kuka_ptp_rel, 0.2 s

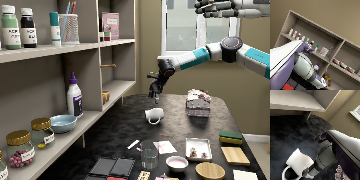R joints -47 141 35 70 -95 63 -84, 702 -447 126, 10 2 -99, 42 -91 2, 93, tips 15 -10 122, 24 103 119, 6 105 122, -8 31 78, -18 32 70. L joints 118 46 -43 131 53 -98 129, 462 108 546, 70 -67 -25, -72 -65 -26, 93, tips 15 10 122, 21 -103 119, 4 -105 123, -13 -106 119, -28 -101 98. Torso joints 232. Camera 533 782 482, 21 -95 -24, -98 -22 -2

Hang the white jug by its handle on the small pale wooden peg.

R: PTP_REL {A1 0.30, A2 -0.15, A3 0.26, A4 0.81, A5 1.35, A6 1.18, A7 4.74}
